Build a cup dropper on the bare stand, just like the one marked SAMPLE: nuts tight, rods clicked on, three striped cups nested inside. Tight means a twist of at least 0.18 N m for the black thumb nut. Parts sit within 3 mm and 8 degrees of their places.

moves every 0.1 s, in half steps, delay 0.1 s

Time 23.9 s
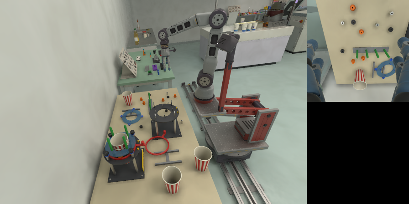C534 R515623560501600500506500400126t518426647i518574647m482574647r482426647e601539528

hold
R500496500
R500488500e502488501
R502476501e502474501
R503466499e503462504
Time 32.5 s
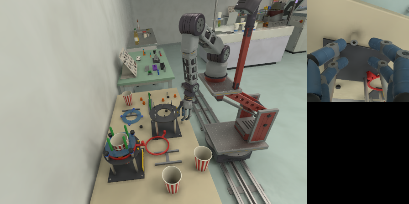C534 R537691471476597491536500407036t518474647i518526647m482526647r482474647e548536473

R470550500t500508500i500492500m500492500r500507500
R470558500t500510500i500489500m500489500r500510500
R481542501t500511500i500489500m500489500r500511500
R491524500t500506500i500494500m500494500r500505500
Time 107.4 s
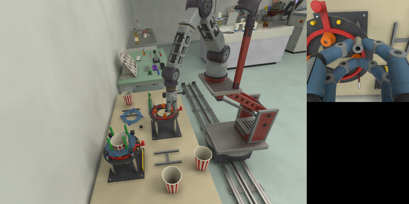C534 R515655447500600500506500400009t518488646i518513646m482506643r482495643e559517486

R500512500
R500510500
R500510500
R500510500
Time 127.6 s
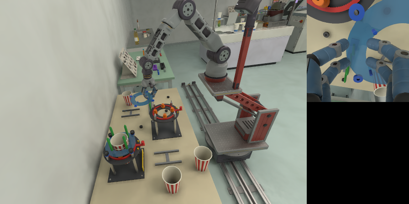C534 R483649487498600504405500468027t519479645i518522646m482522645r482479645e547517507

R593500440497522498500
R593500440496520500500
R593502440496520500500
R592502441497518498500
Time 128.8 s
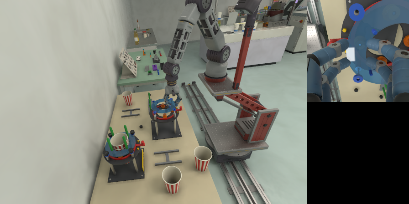C534 R518653464501600500400501493027t519479645i518522646m482522645r482479645e560512495

R500500500501502503500
R499504497500502504500
R500508496500500504500
R501510498
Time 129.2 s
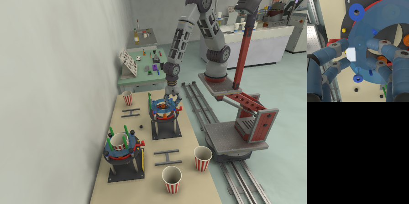C534 R518654463499600500400499494027t519479645i518522646m482522645r482479645e560512495

R500510500
R500512500
R500512500
R500510500
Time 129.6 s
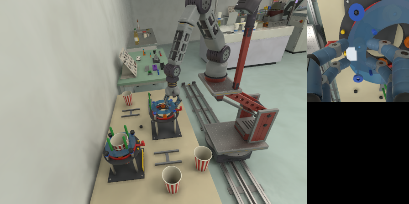C534 R518656463498600500400498493027t519479645i518522646m482522645r482479645e559513493

R500510500
R500510500
R500510500
R500510500t499523490i501465483m501466483r501534483
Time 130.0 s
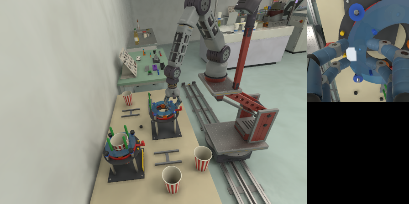C534 R518659463498600500400498493027t519479645i518522646m482522645r482479645e558515493

R500508500i501465483m501466483r501534483
R500504500i501465483m501465483r501534483
Ri501465483m501465483r501534483
Ri501465483m501465483r501534483
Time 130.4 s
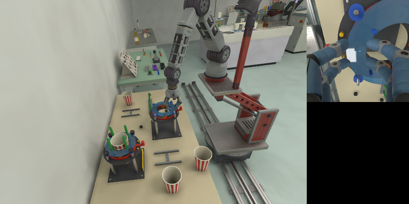C534 R518660463498600500400498493031t519477646i518524646m482523646r482477646e557515492

Ri501465483m501465483r501534483
R500502500t500512496i501481493m501481493r501518493
Rt501500500i500499500m500499500r500501500
R500504500t500499500i500501500m500501500r500499500
hold
R500498500t499500500
R500486500t500499500i500501500m500501500r500500499
R500474500t500496500i500504500m500505500r500496500
R500466500t500493500i500506500m500506500r500494500
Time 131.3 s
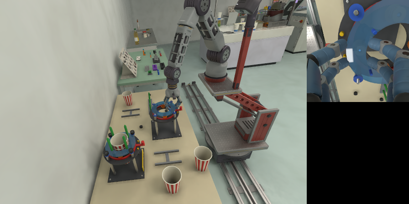C534 R518657463498600500400498493035t518475646i518526646m482525646r482475645e559514493

R500466500501500498500t500495500r500494501
R500472500499500497500m500503501
R500482500499500497500t500500501
R499490502t500500501
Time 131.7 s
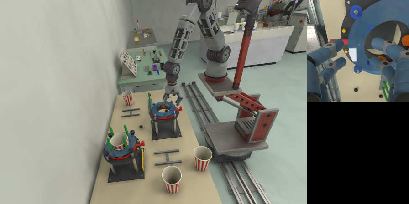C534 R518652463499600500400499493045t518470646i518530646m482531647r482470646e562511496

hold
hold
hold
R500482509t500499500
R496466523
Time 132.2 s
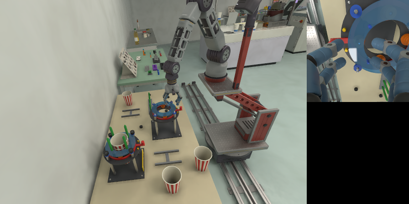C534 R518651464500600500400500493045t518470647i518531646m482531647r482470646e562510497

R487474561
R477500599
R472520620
R473534618
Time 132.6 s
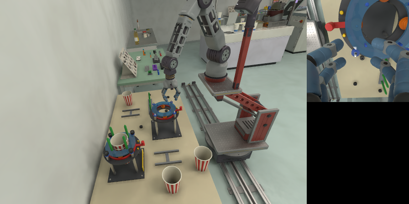C534 R515648478500600499400500493046t518469647i518531646m482531647r482470646e561507507

R478562602
R482588586
R484604574
R486608570
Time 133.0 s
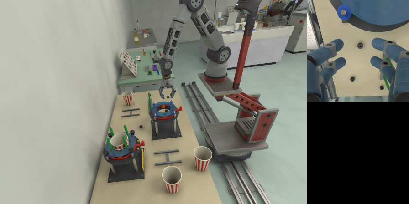C534 R511662499500600499400500493046t518469647i518531646m482531647r482470646e547515512

R486608566502500501500
R486606563
R489592553
R491574541
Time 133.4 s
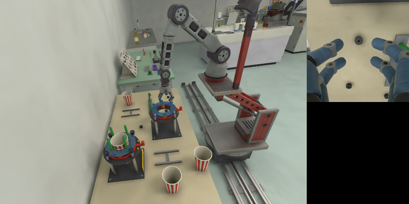C534 R508684512500600500400500493046t518469647i518531646m482531647r482470646e529531517

R495552522
R497536510
R499518502
hold
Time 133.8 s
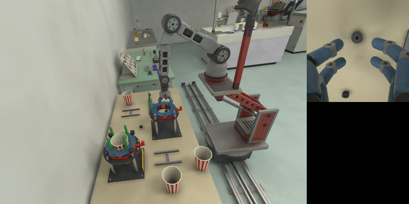C534 R507694516500600500400500493046t518469647i518531646m482531647r482470646e523538519

R500500500
hold
R500504500t500502500i500499501m500498500r500501501
R500524504500490500500t500506500i500496501m500494500r500505501
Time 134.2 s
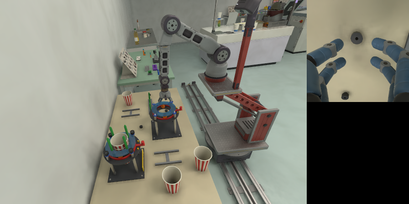C534 R507695516500600500400500493046t518469647i518531646m482531647r482470646e523539519

R501546507500484500500t500509500i500492500m500491500r500508500
R501552507500486500500t500510500i500489500m500489500r500511500
R501540503t500511500i500488500m500489500r500511500
R500522500t500511500i500488500m500489500r500512500
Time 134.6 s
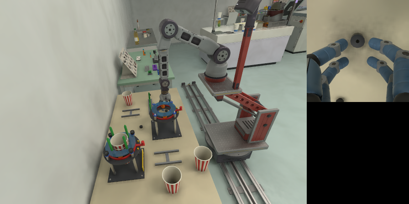C534 R508703518500600500401500485027t518480647i518522647m482521647r482478647e518547519

Rt500501500i500499500m500494500r500506500
Rt500502499i500497499r500503499
Rt500512495i500482493m500487494r500513494
Rt500521491i500470487m500476487r500524487
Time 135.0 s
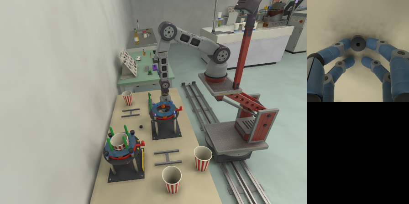C534 R508705518500600500401500485021t518482647i518520647m482513647r482487646e518548519

Rt500527486i500462479m500470481r500530481
Rt500526487i500464480m500477486r500523486
Ri500464481
R500496500t500526487i500462479m500476485r500524486
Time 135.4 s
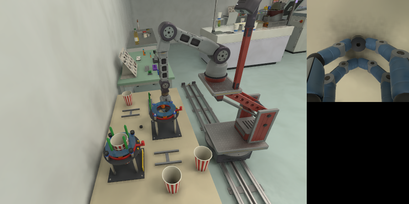C534 R508705517500600500401500485018t518485646i518518647m482505643r482495642e518548519

R501476498500502500500t500527486i500461477m500474484r500526484
R503450495500504500500
R508416477500512500500
R516392459500522500500
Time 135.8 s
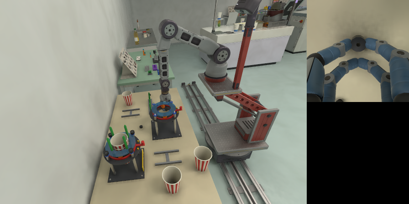C534 R508698517500600500401500487016t518485646i518517646m482505643r482495642e523539518

R519382444500530500500
R522384439498534499500
R524386436499536497500
R525386434499536497500
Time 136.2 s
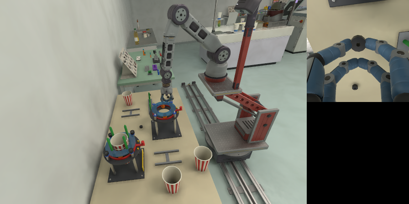C534 R512674505499600500400499509017t518485646i518518646m482505643r482495642e543518512

R524390431501538498500
R524396431500538500500
R524426431498538499500
R524464436498536499500
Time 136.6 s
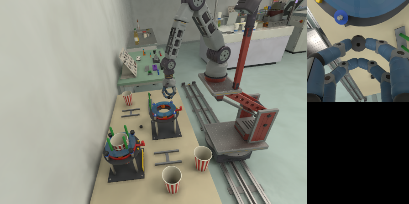C534 R517651491499600500406499535017t518485646i518518646m482505643r482495642e562506510

R515500456498524499500
R507518479498510499500
R500518496
hold
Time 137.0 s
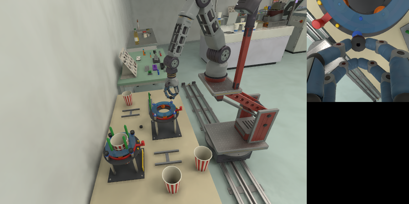C534 R520652483500600500412500548017t518485646i518518646m482505643r482495642e562507506

R500500500500500500500
hold
hold
R500502500
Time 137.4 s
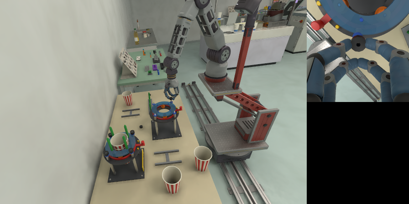C534 R520652483500600500412500548017t518485646i518518646m482505643r482495642e562507506

R502504501
R503508499
R501510498
R500510500
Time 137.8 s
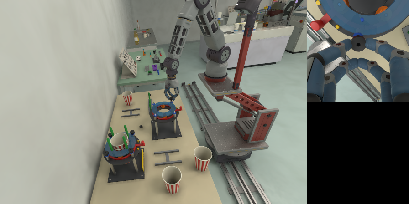C534 R520653483500600500412500548017t518485646i518518646m482505643r482495642e561508505

R500510500
R500510500
R500510500
R500510500
